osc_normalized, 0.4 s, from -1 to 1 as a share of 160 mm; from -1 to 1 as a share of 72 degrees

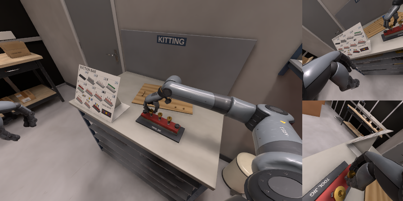R 591 -166 952, 0 0 -100, 56 83 0, 23, tips 17 27 123, 25 66 124, 6 66 124, -13 40 67. L 451 301 1128, 0 0 -100, -96 29 0, 32, tips 17 -22 124, 26 -71 124, 6 -71 124, -13 -40 67. Base. Head -17 38. Camera 134 -25 1412, 75 -23 -62, -29 -96 0

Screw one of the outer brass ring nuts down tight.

[0.007, 0.005, 0.000, -0.002, 0.002, -0.531, 0.95, 0.026, 0.204, -0.089, -0.008, -0.094, -0.037, 0.000, -0.121, -0.046, 0.000, -0.002, -0.015, 0.000, 0.000, 0.000, 0.000, 0.000, 0.000, 0.33, 0.000, 0.000, 0.000, 0.000, 0.000, 0.000, 0.000, 0.000, 0.000, 0.000, 0.000, 0.000, 0.000, 0.000, 0.000, 0.000, 0.000]
